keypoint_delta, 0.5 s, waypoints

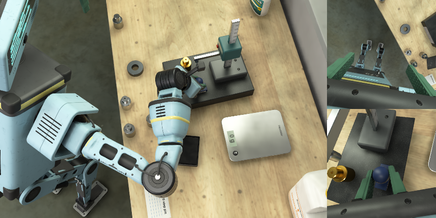R 71 1320 712, 47 80 38, 63 0 -78, 31. L -327 1031 856, 0 100 0, 81 0 -59, 110. Camera 1429, -4 91 42, 100 4 0

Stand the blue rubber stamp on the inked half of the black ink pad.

R493485483510500490498500497 L500500500
